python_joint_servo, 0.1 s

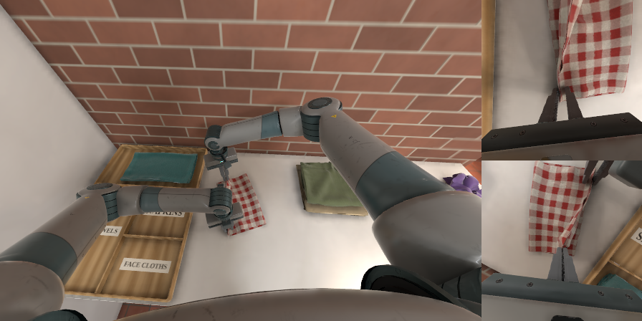R joints 79 8 -108 83 79 -73 -112, 590 10 895, 1 -7 -100, -19 98 -7, 3. L joints 52 21 -97 114 49 -86 107, 383 17 820, 0 -4 -100, 19 -98 4, 18. Torso joints 857. Base. Head -7 51. Camera 133 -8 1577, 63 -7 -78, -11 -99 0
right.servo_j([1.376, 0.147, -1.890, 1.452, 1.382, -1.275, -1.959])
right.gripper.move(0.003)
left.servo_j([0.906, 0.365, -1.684, 1.997, 0.849, -1.493, 1.873])
left.gripper.move(0.018)
torso.move(0.857)
base.move(0.000, 0.000, 0.000)
head.move(-0.114, 0.884)

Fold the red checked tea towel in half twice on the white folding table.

right.gripper.move(0.006)
left.servo_j([0.906, 0.366, -1.684, 2.002, 0.850, -1.495, 1.875])
left.gripper.move(0.015)
